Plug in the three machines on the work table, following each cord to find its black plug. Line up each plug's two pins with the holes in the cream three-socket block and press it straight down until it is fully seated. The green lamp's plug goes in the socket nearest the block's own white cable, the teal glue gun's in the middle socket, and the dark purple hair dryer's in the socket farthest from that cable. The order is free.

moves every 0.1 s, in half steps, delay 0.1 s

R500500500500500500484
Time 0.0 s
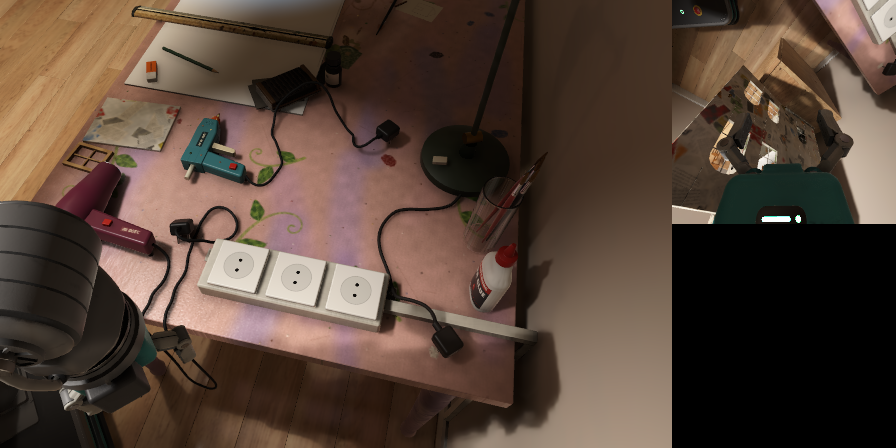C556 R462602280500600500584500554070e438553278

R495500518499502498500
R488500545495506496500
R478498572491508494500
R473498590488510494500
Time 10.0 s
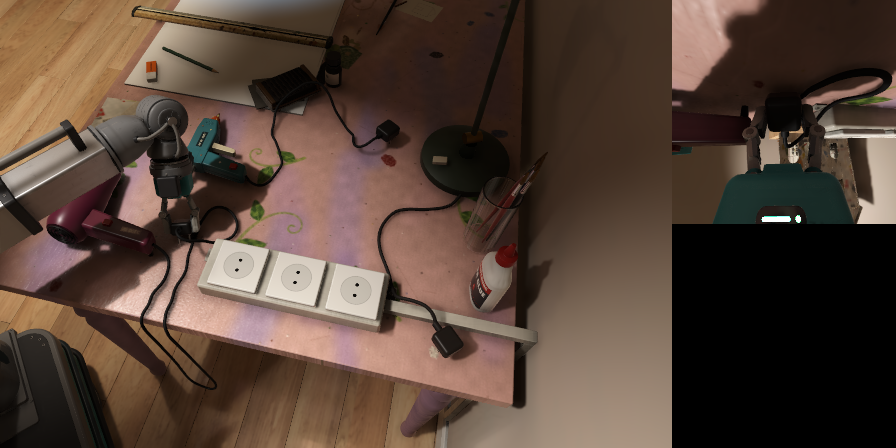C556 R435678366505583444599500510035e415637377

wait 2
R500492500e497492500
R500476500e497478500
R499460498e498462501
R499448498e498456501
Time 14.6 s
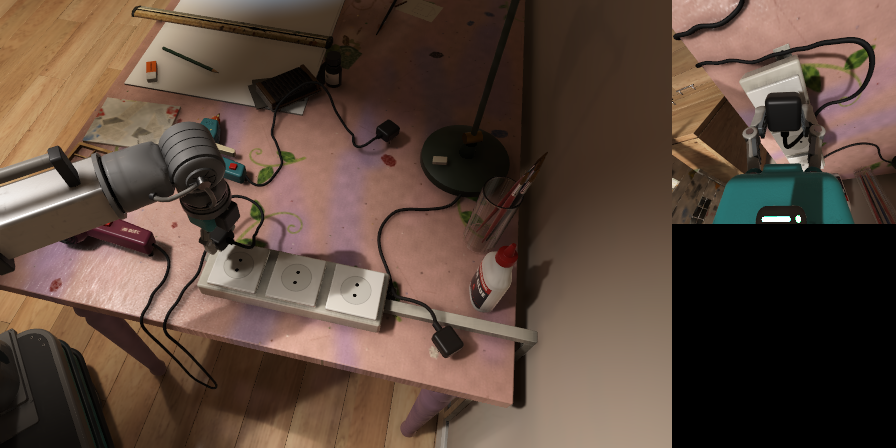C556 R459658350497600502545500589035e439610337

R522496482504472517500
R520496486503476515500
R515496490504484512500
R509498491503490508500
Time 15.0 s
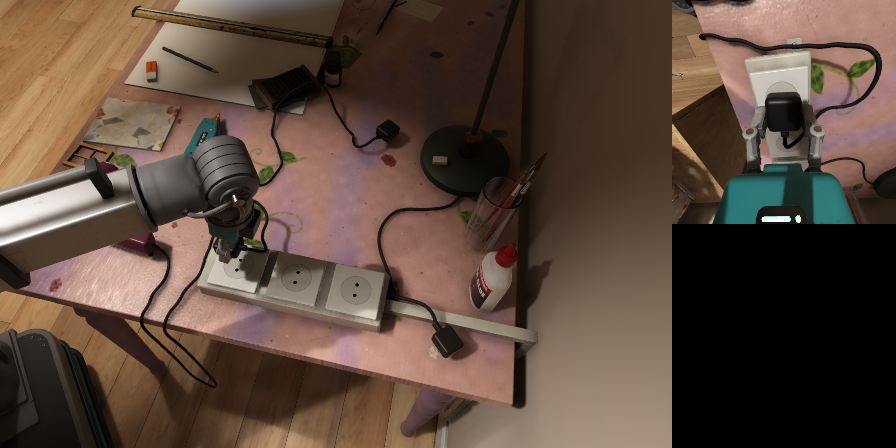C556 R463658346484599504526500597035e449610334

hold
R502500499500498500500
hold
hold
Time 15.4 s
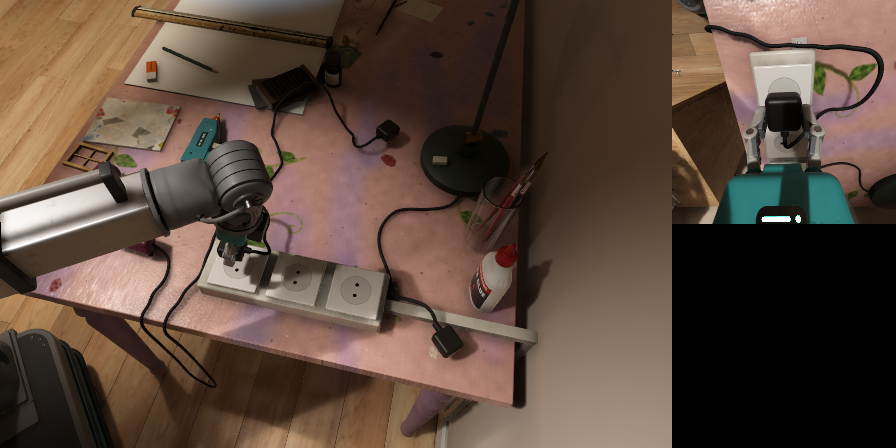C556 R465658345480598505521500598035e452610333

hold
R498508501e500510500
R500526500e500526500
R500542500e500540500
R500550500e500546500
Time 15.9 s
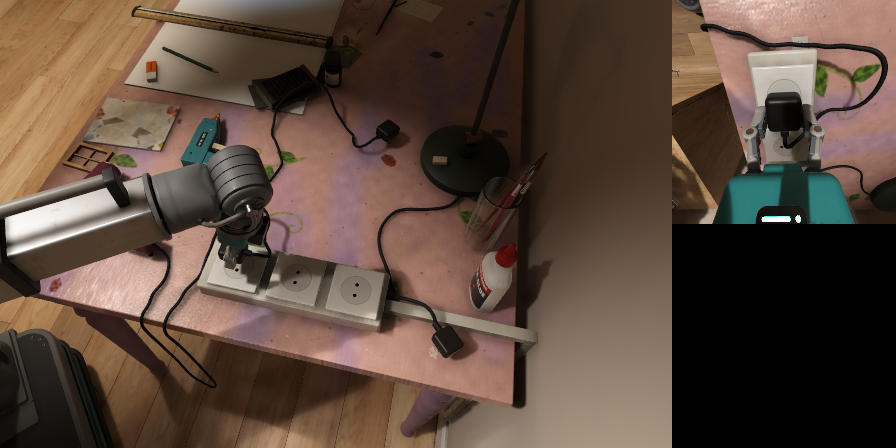C556 R465661345480598505521500598035e452612333

R500546500e500546500
R500538500e501538502
R500522500e500522500
hold
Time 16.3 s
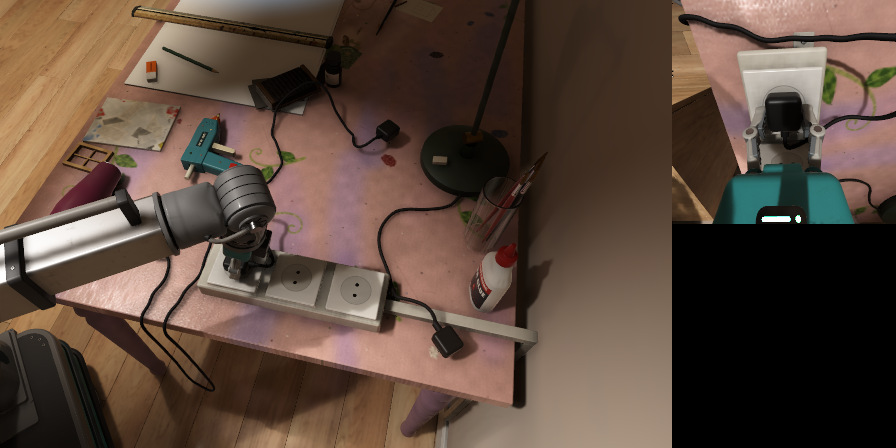C556 R465670345480598505521500598036e452622333

hold
hold
hold
hold
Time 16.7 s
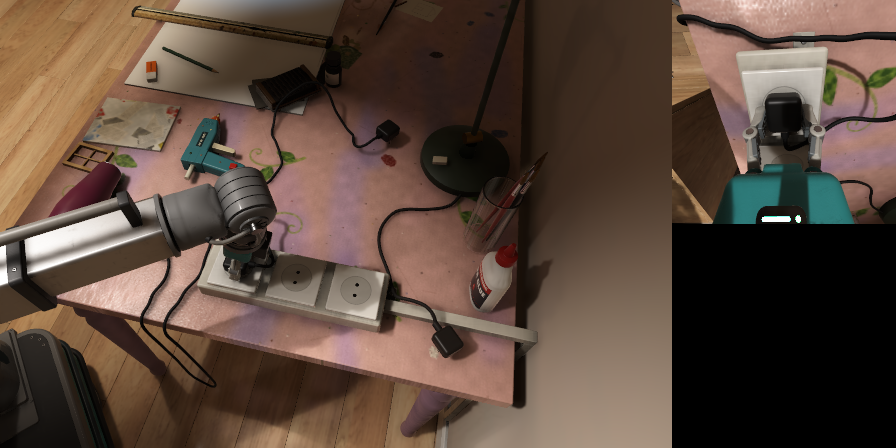C556 R465670345480598505521500598035e452622333

R500502500500500500519
hold
hold
hold
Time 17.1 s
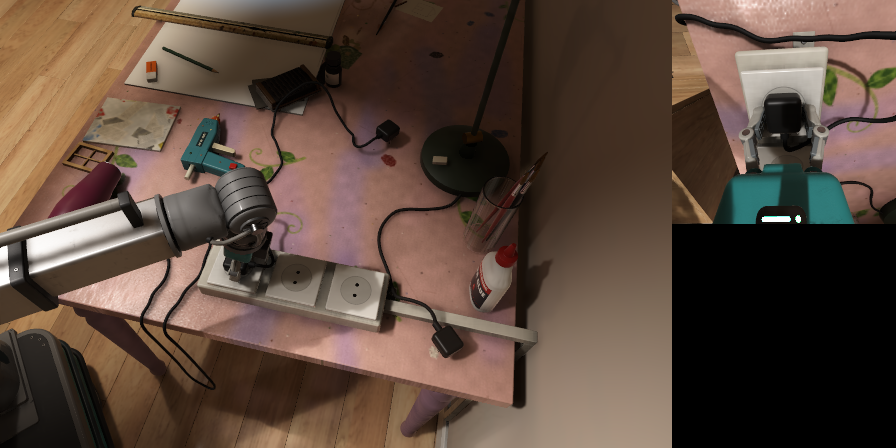C556 R465670345480598505521500598044e452623333

hold
hold
hold
hold
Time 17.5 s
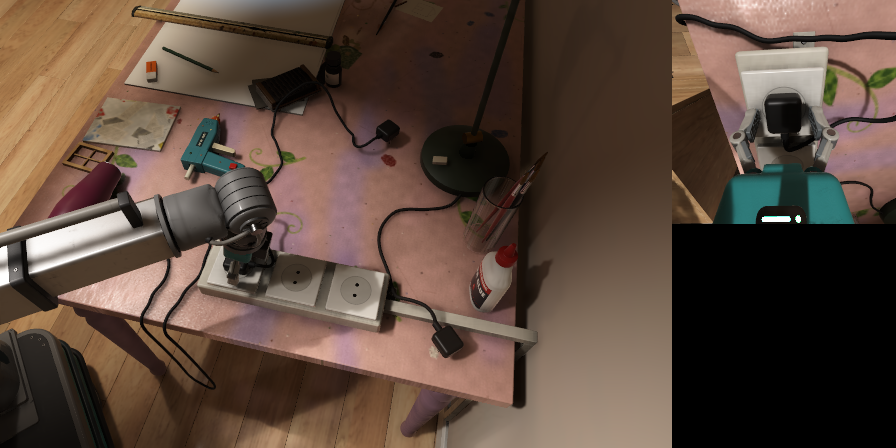C556 R465670345480598505521500598054e452623333

hold
R500496500
R500484500e500484503
R500468500e500468503
R500460500e500460503
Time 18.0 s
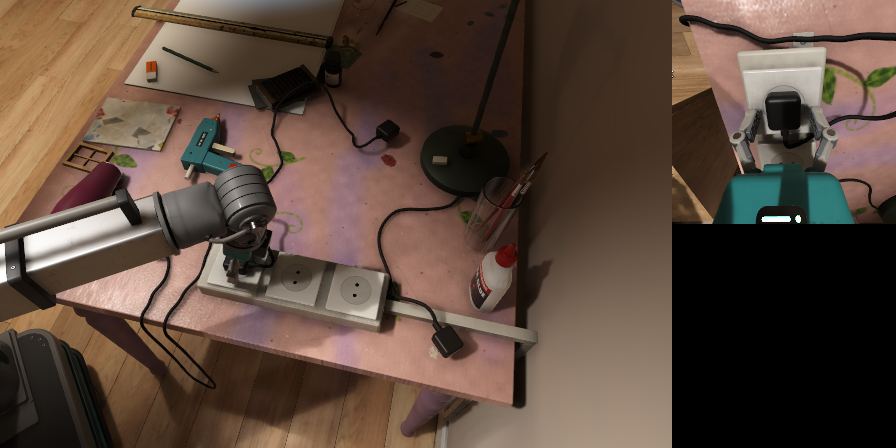C556 R465668345480598505521500598054e452621333

R500466500e501466502
R500480500e500480500
hold
hold
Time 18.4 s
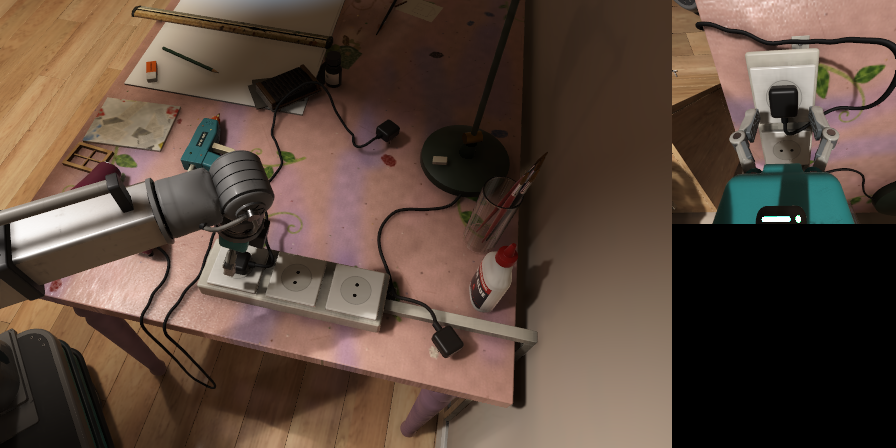C556 R465662345480598505521500598054e452614333

R519504523498492494500
R542504549496484488500
R558504569497476482500
R567502578498472480500
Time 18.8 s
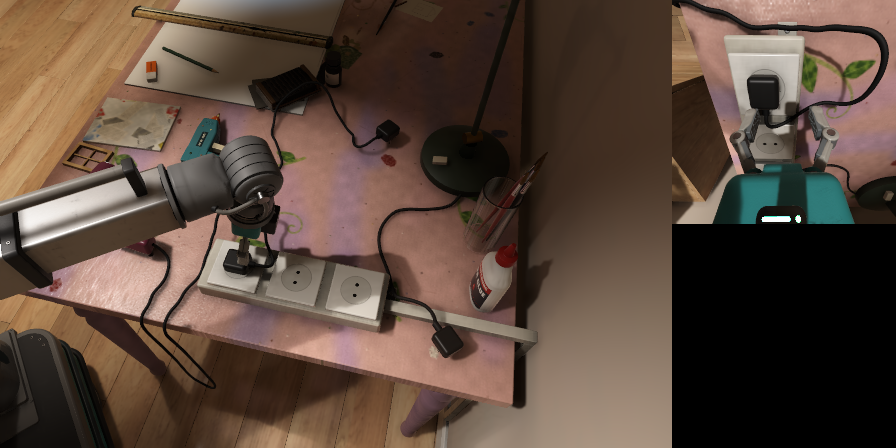C556 R471663352485599502513500599054e455615339

R569502584499472478500
R573502586499472478500
R570500585501470477500
R570498585504470478500
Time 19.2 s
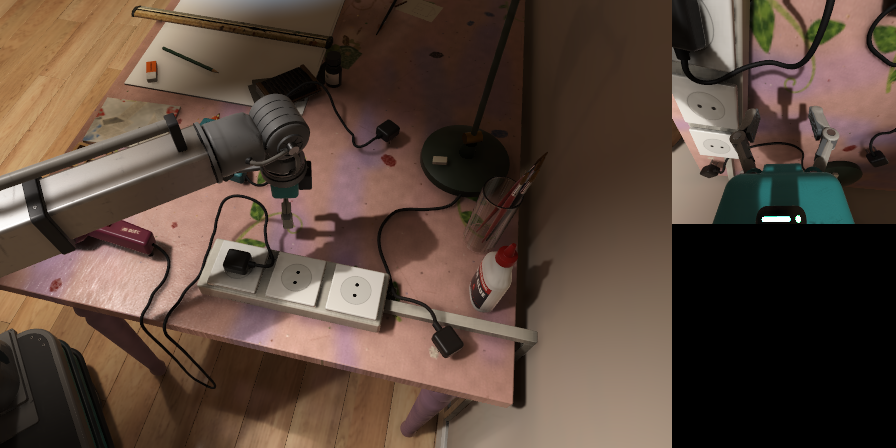C556 R484663368499600500494500600054e463614356

R570496585504472478500
R572496584504472478500
R571494587507470478500
R572492584509472479500
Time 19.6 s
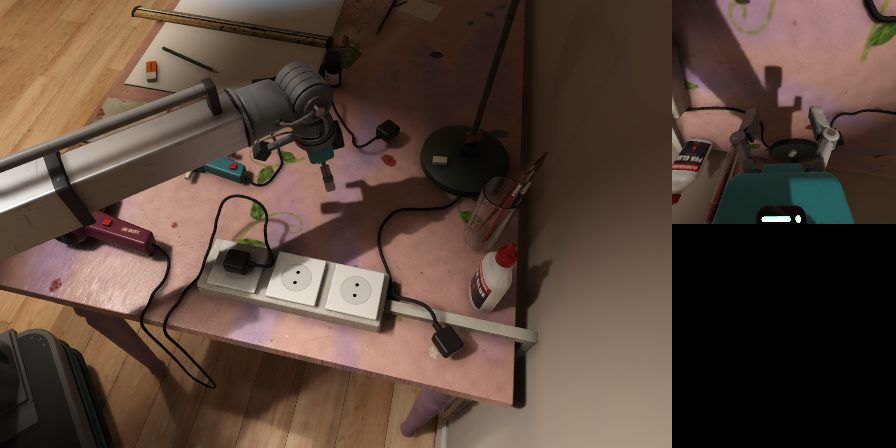C556 R501663389517598504470501595054e471615372

R572490584509472479500
R570488585509472479500
R568486586511472480500
R569486584512472482500
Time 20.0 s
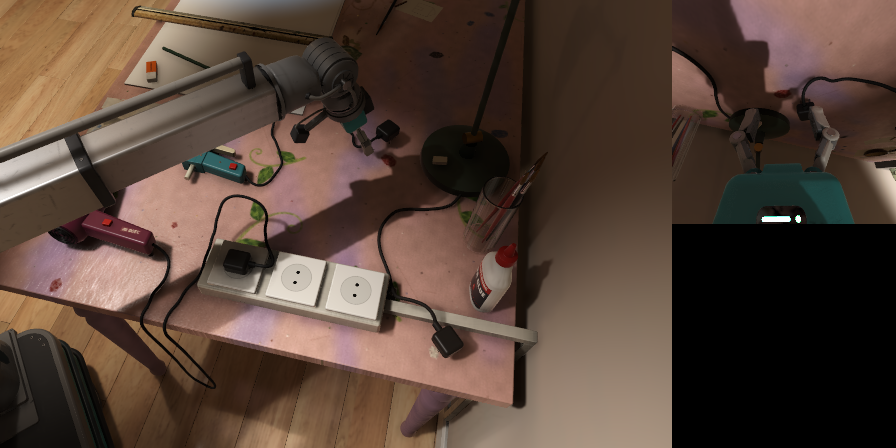C556 R517661408530594516450501587054e481615385

R563486575513474484500
R553486565512478486500
R538488547507482490500
R525492529505488494500
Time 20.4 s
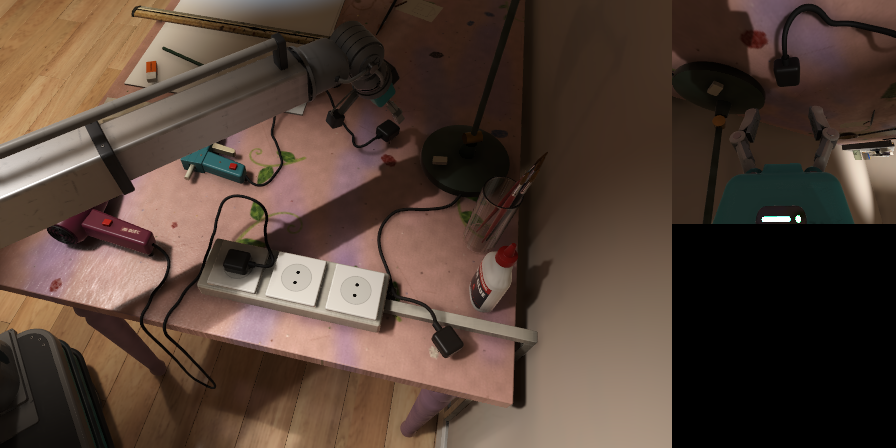C556 R529658423536589529436501576054e491615394

R512494514
R503498505
hold
hold
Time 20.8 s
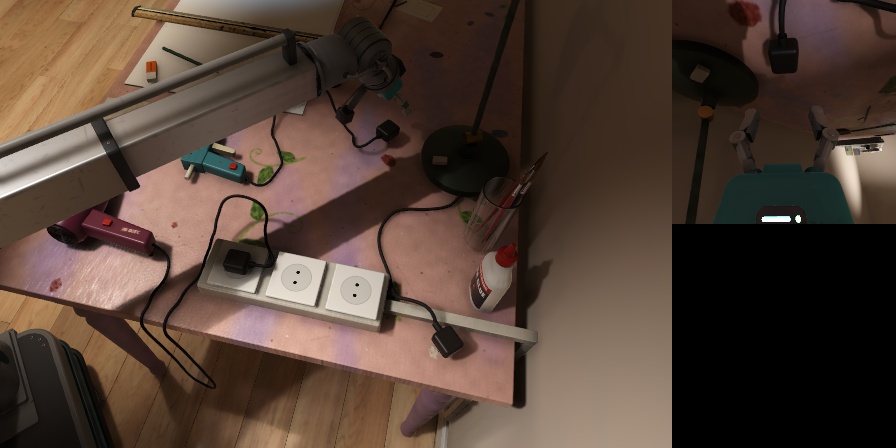C556 R532657426536588532433501574054e494614397

hold
R502508499e499510498
R502526499e499526498
R500542500e500540500
R500554500e501546502
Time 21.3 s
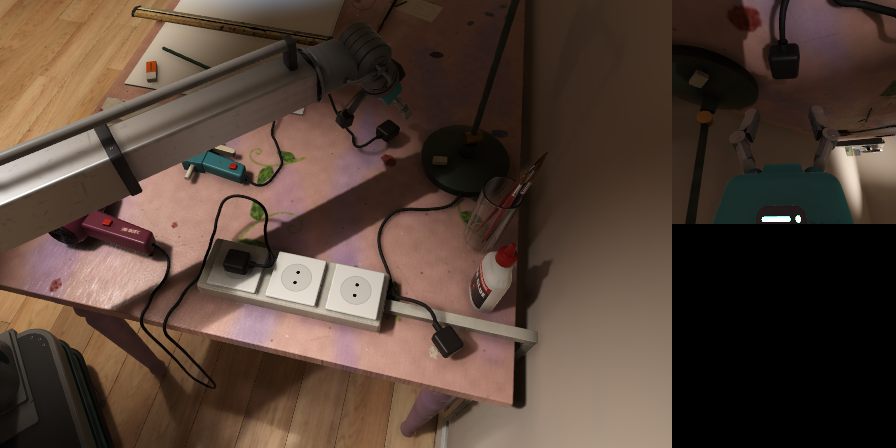C556 R532660426536588532433501574054e494617397

R499556498e502544503
R500554500e501544502
R500550500e498544501
R500540500e495544496
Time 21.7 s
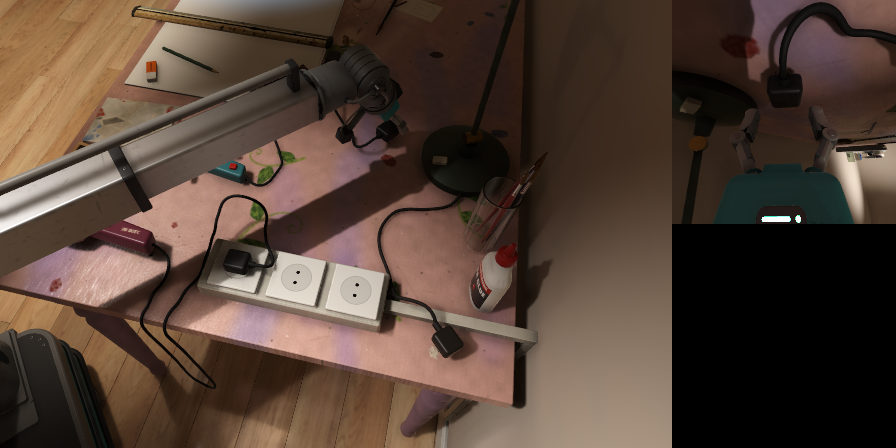C556 R532671426535588531433501574054e494627397

R499524498e495528496
hold
hold
hold
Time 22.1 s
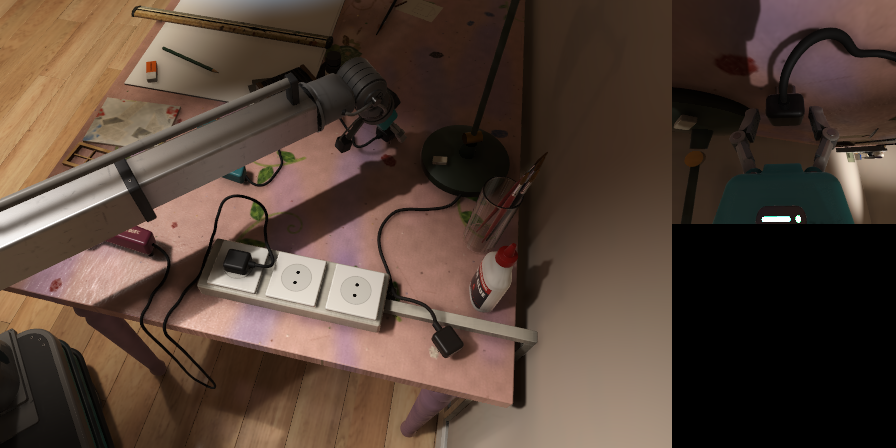C556 R532676426536588532433501574054e494633397

hold
R500500500500500500460
R500500500500500500460
R500500500500500500460
R500500500502500499460
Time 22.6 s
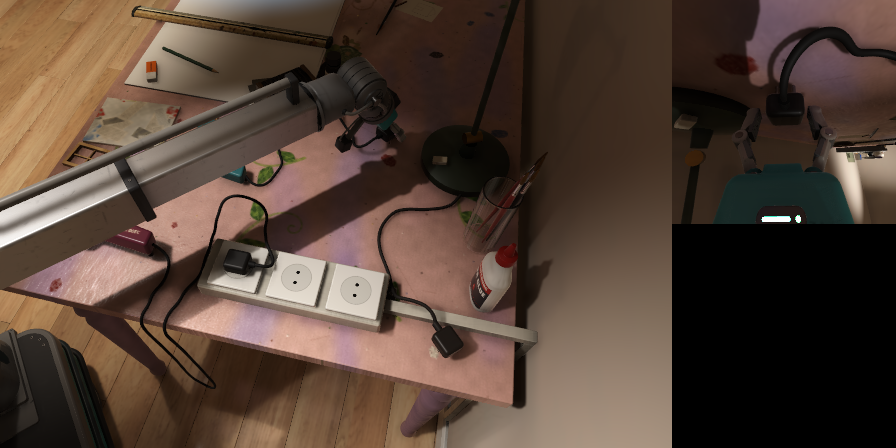C556 R532676426536588532433501574048e494633397

R500500500502500499460
R500500500500500500500
hold
hold
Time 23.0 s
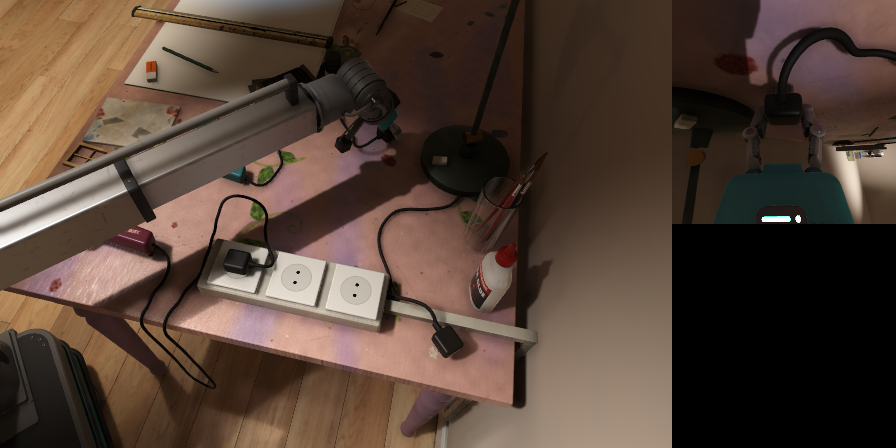C556 R532676426537587532433501574035e494633396

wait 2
R500498500
R500486500e501486502
R500470500e501470502
R500454500e497460500
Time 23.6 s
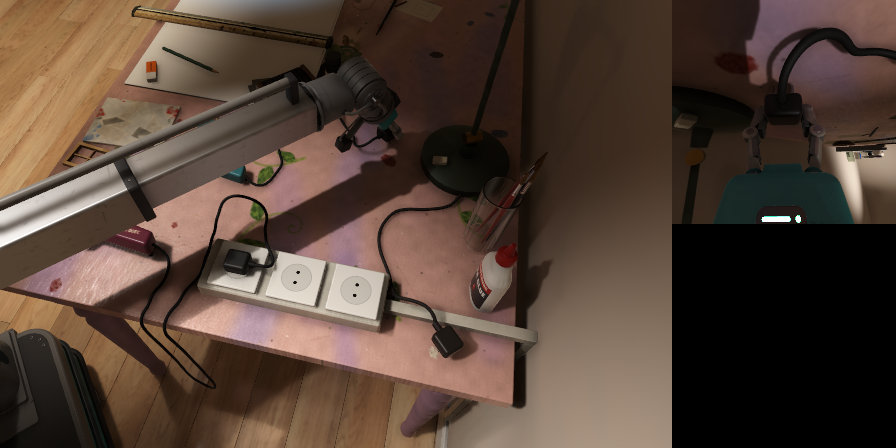C556 R532675426536587532433501574035e494632396

R500446500e496456498
R500446500e496454498
R500454500e501456502
R500470500e502468503
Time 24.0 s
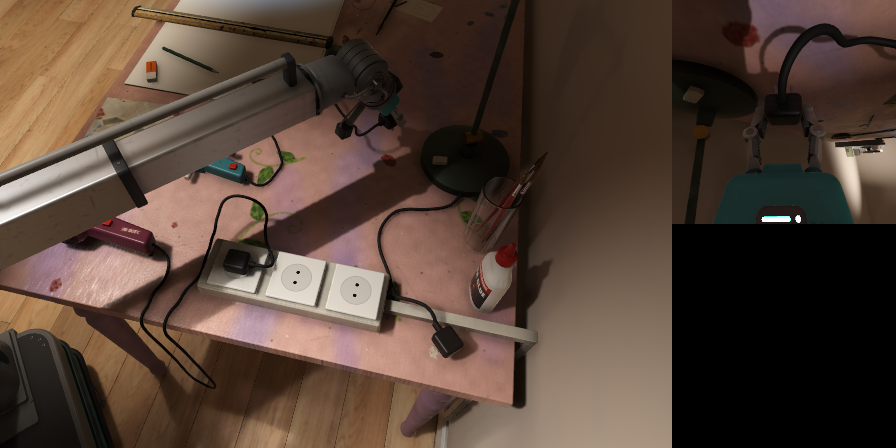C556 R532665426537587533433501574035e493622396

hold
hold
hold
hold
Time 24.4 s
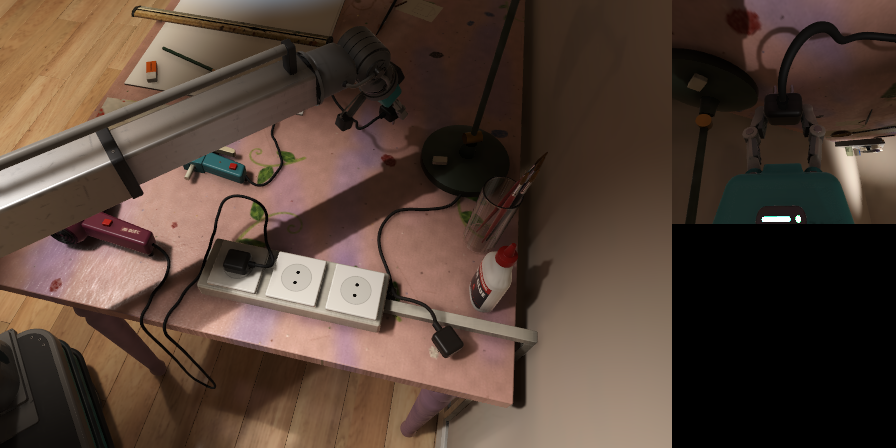C556 R532661426536587532433501574035e494618397

R487498475500508500500
R475498447500516500500
R463496423500522500500
R459498414500526500500
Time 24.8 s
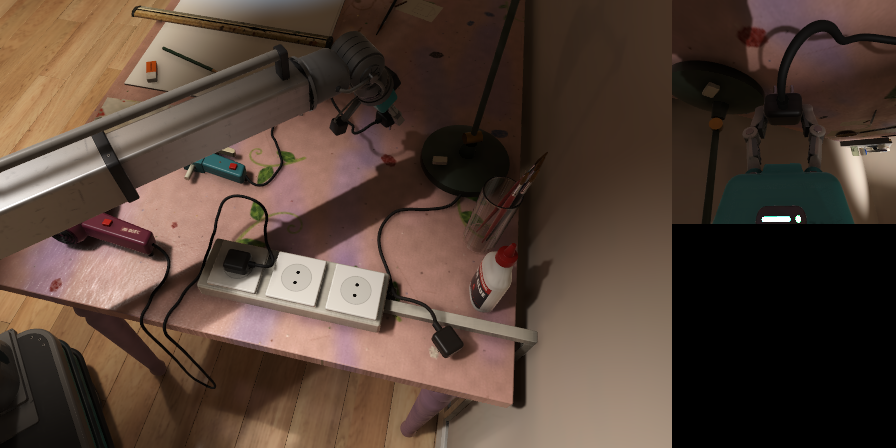C556 R529661421538587530437501578035e490618392

R455500409500528500500
R454500407499528498500
R455500409499528498500
R455498409500530500500
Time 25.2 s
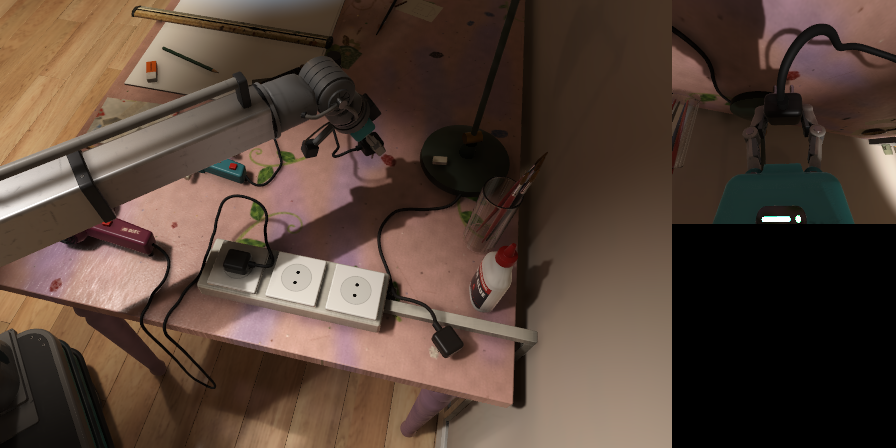C556 R520661402544587522454501589035e477618378

R455498409500530500500
R455498409500528500500
R455498409500528500500
R455500409500528500500
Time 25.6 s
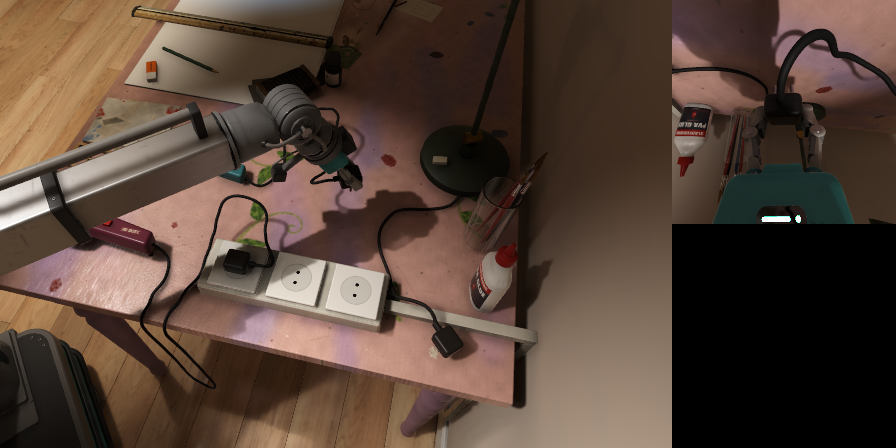C556 R510661382548587512474501597035e465618363

R455500409499528498500
R455500409499528498500
R455500409499528498500
R457498411500528500500
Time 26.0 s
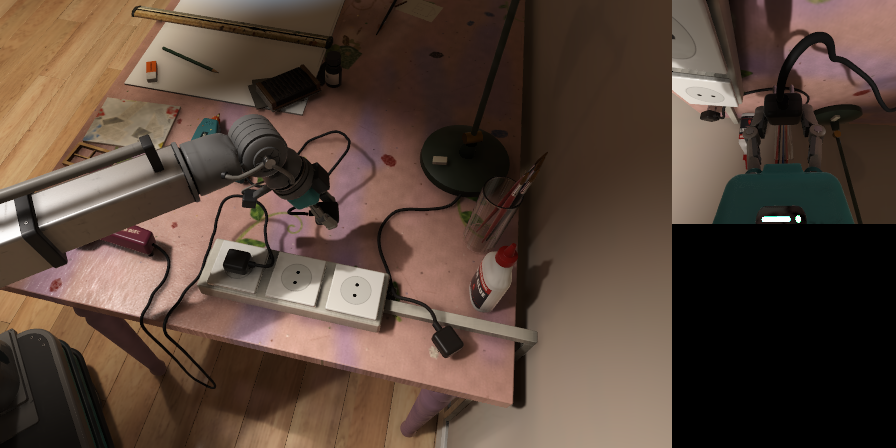C556 R500661362551586502495501600035e454618349

R460498418500526500500
R465498429500522500500
R473500448500516500500
R484500467500510500500
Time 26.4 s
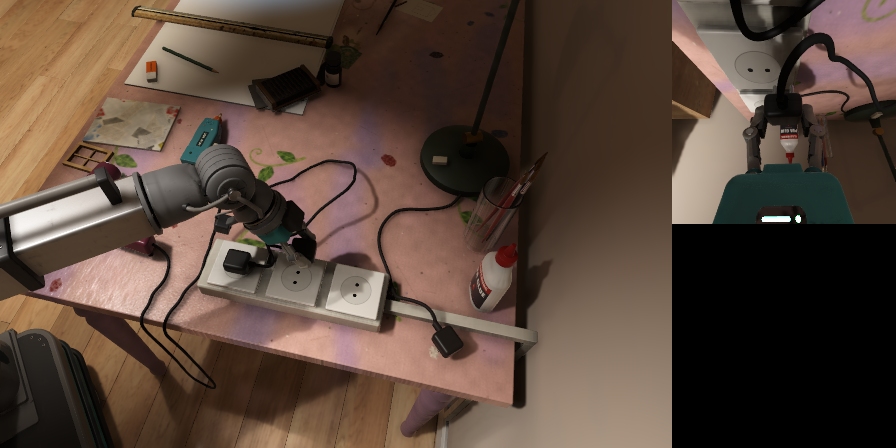C556 R492660344550586492514500599035e445618337

R492500486
R497498495498502501500
hold
R501500502500500500500
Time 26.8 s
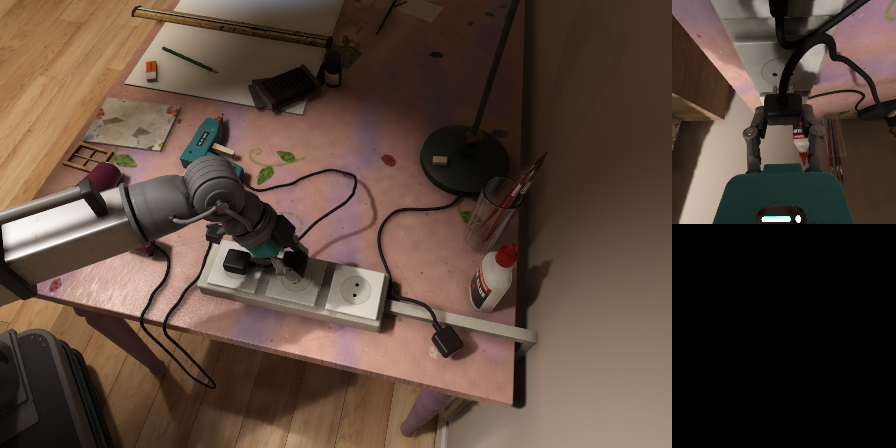C556 R489660340550586489519501598035e443618334

hold
R500510500e499512498
R499526498e499528498
R500540500e500540500
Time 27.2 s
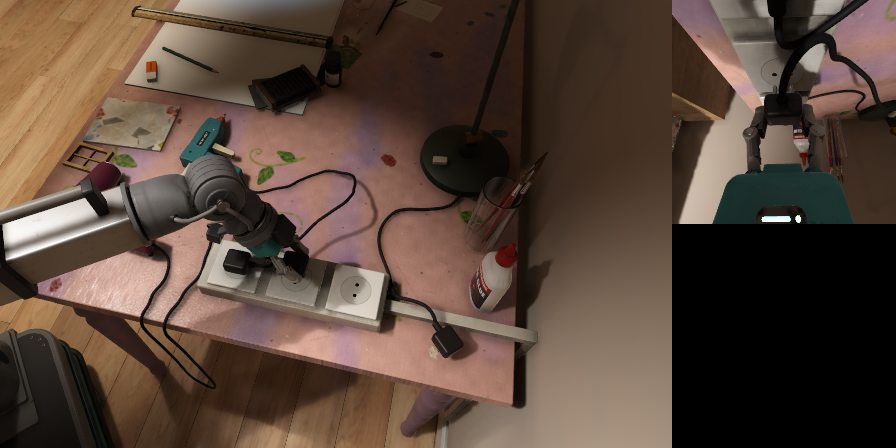C556 R489661340550586489519501598035e443619334

R500542500e500544500
R500534500e500536500
R500520500e500520500
hold
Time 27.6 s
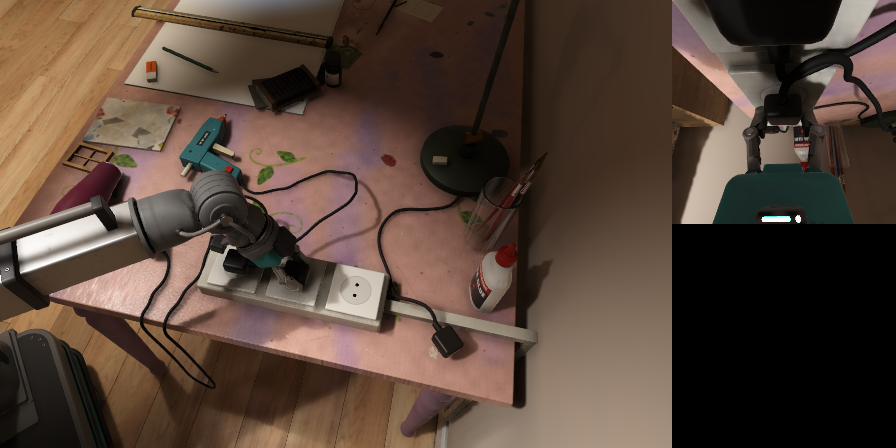C556 R489669340551586489520501598035e443627334

hold
hold
hold
hold
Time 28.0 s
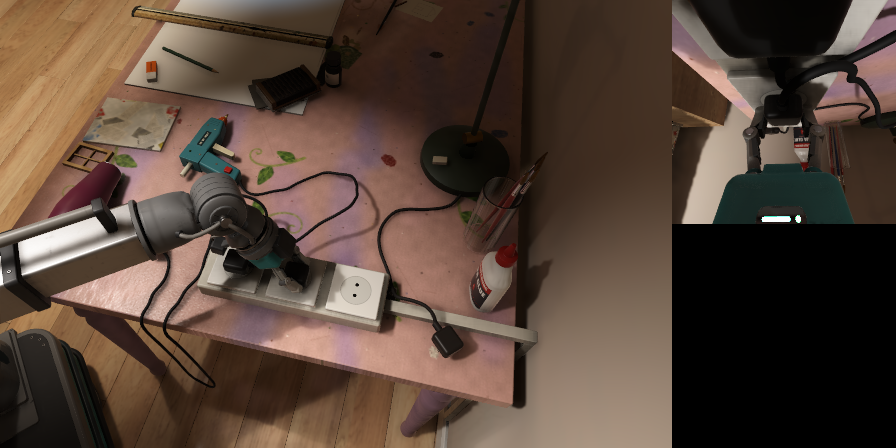C556 R489669340551585489520501598035e443628334

hold
R500506500500500503519
hold
hold
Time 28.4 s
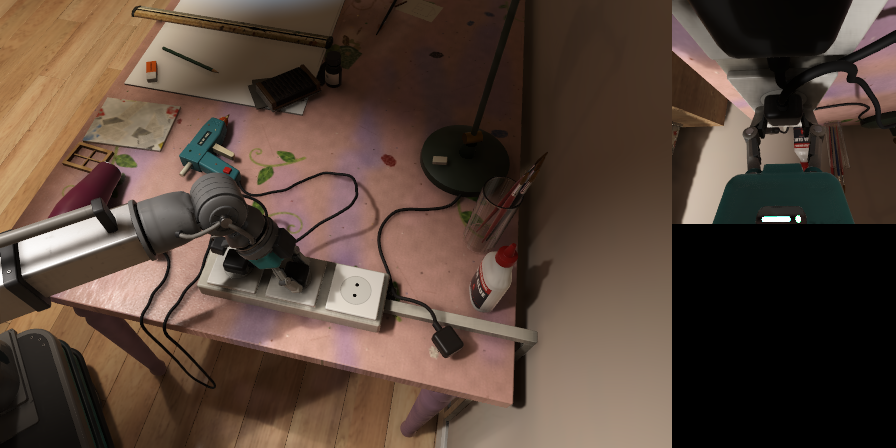C556 R489669340551585489520501598036e443628334

hold
hold
hold
hold
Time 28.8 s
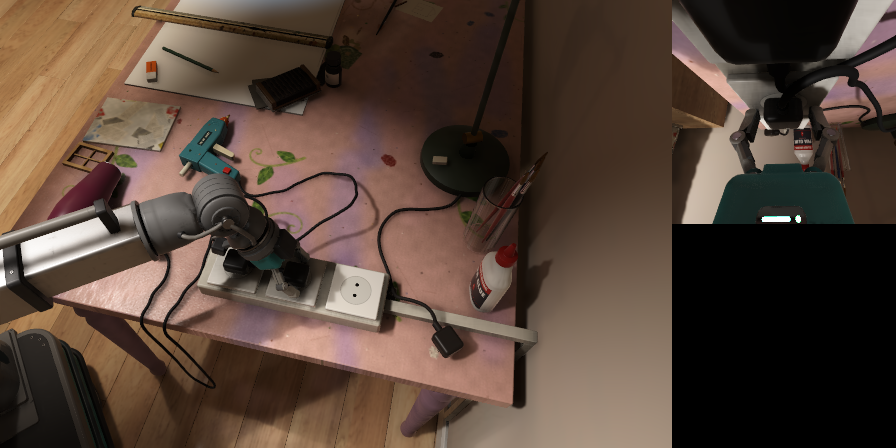C556 R489670340550586489520501598054e443628334

hold
R500496500
R500484500e500484500
R500470500e500470500
R500462500e500462500
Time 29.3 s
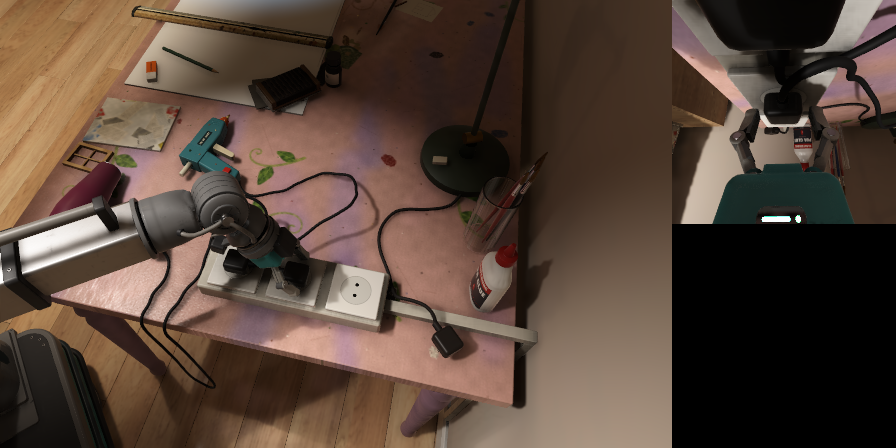C556 R489668340550586489520501598054e443627334

R500466500e500466500
R500480500e500480500
hold
hold
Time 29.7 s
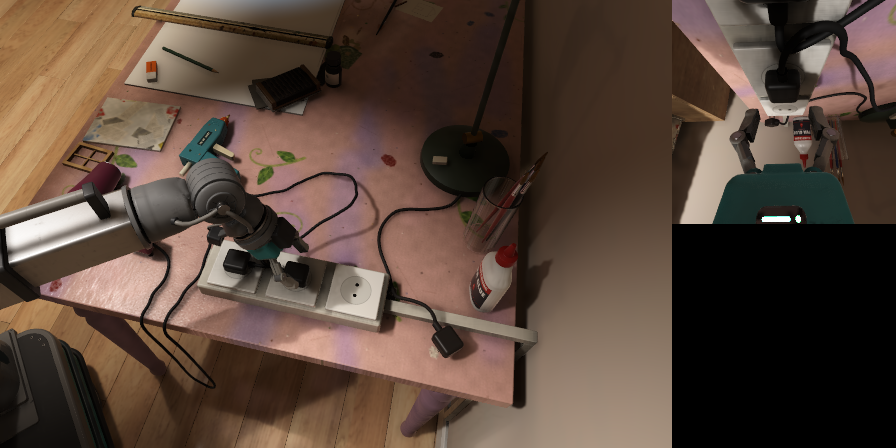C556 R489662340550586489520501598054e443620334

R525502490500510500500
R553502477501520502500
R579502466501530502500
R590500461501536502500
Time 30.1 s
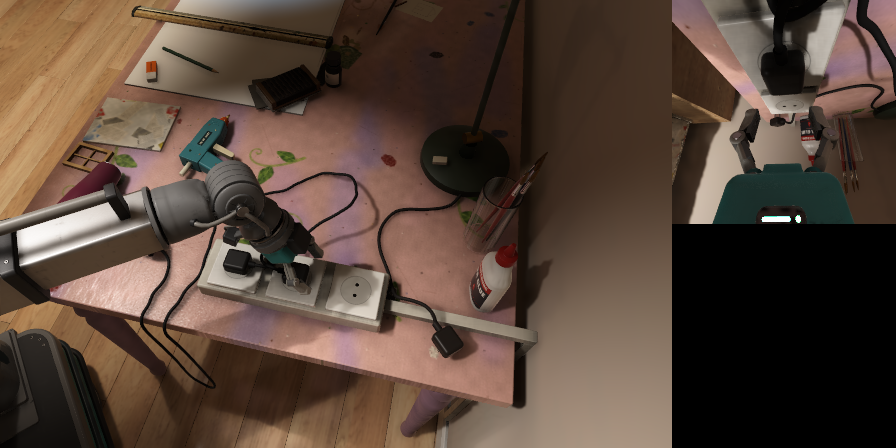C556 R497663337548586485529501596054e449620334

R594502460501538502500
R594502460501538502500
R594500460500536500500
R593500459498536501500
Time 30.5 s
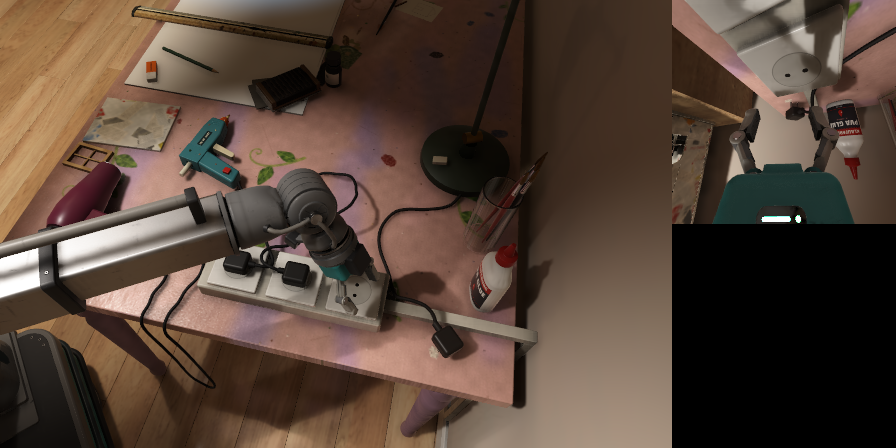C556 R517663328541587473555500584054e471620333

R593500459501538502500
R593500461501538502500
R585500464500534500500
R571500469500528500500
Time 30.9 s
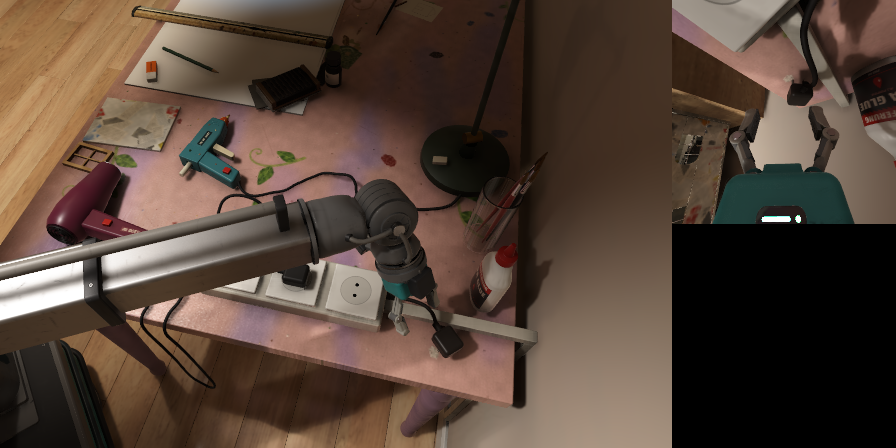C556 R538663319531588463576501565054e496620330

R552500476500522500500
R534500486500514500500
R515500494500506500500
hold
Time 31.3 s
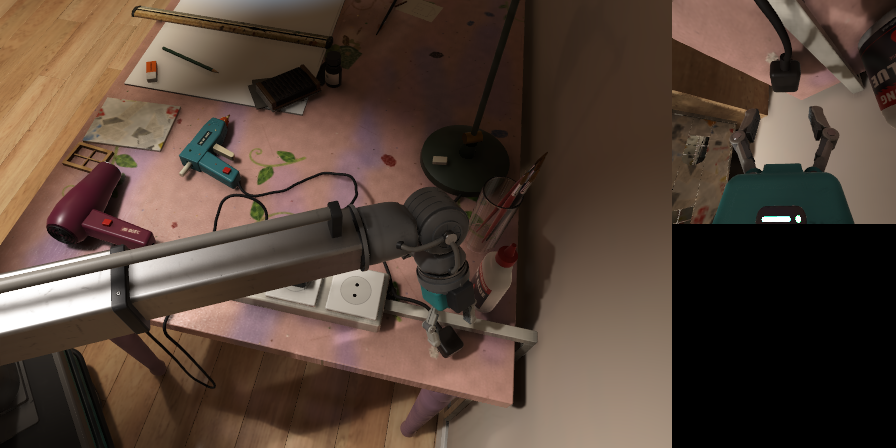C556 R548663315525588459584501554054e511620328

hold
hold
hold
R500510500e500510500
R500526500e500528500
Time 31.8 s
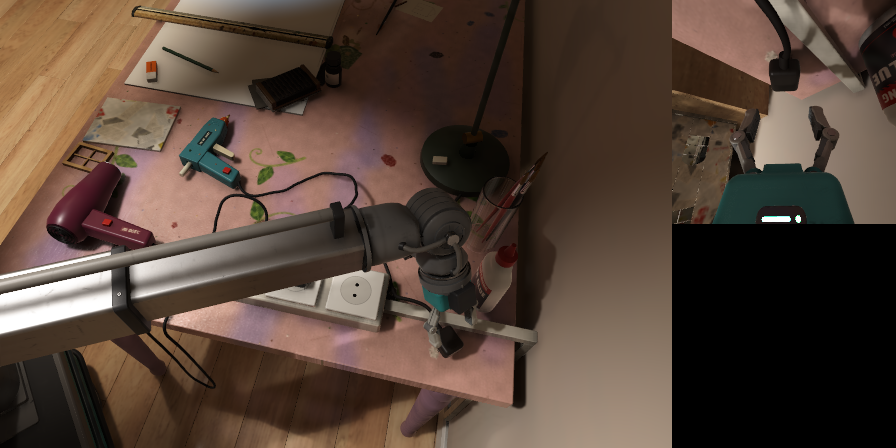C556 R548663315525588459584501554054e512620328

R501544502e502540499
R500550500e502544499
R500546500e500544500
R500536500e498536501
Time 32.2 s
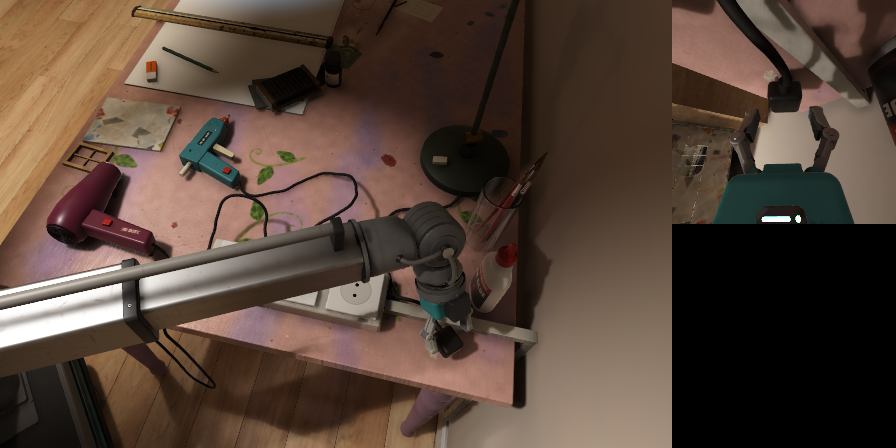C556 R548672315525588460584501554054e512628328

hold
R500502500
hold
hold
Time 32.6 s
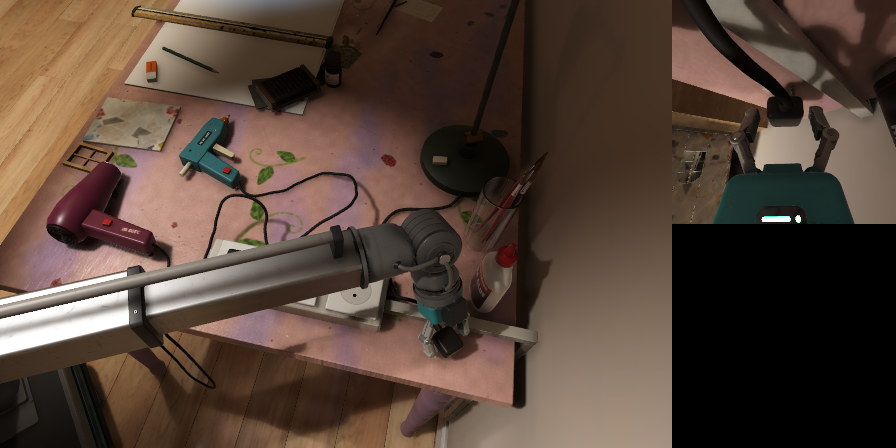C556 R548676315525588459584501554054e512633328

hold
R500500500500500500460
R500502500500500500460
R500500500500500500460
R500500500500500500460
